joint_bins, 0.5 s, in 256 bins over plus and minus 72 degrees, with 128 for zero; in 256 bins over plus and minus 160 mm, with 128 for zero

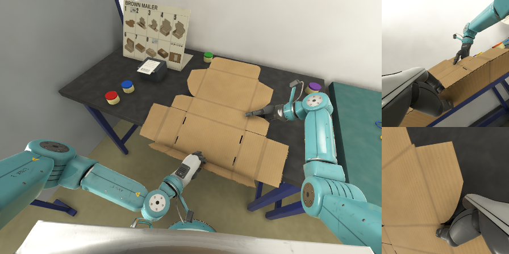R joints 36 13 8 72 53 -91 64, 558 -200 886, -4 97 -23, 51 -18 -84, 0, tips 16 38 123, 21 51 125, 5 49 123. L joints 54 27 -116 115 -47 -71 116, 359 -23 831, 46 -44 -77, -75 27 -60, 0, tips 14 -41 124, 19 -53 124, 2 -53 125. Torso joints 322. Base. Head 4 54. Camera 136 5 1367, 58 4 -81, 7 -100 0

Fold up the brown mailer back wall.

125 127 129 129 130 134 119 0 128 128 128 128 128 128 128 128 128 135 130 134 138 154 131 117 0 128 128 128 128 128 128 128 128 128 128 128 128 128 128 128
